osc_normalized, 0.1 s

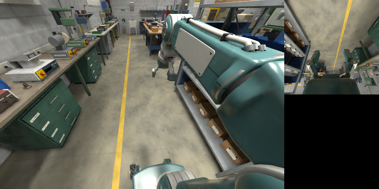R 402 0 397, 34 0 -94, 0 100 0, 60. Base. Head -8 42. Camera 24 143 630, 74 -10 -67, -14 -99 0

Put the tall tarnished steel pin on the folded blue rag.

[0.000, 0.000, 0.000, 0.000, 0.000, 0.000, -0.72, 0.203, -0.012, 0.008, 0.000, 0.000]
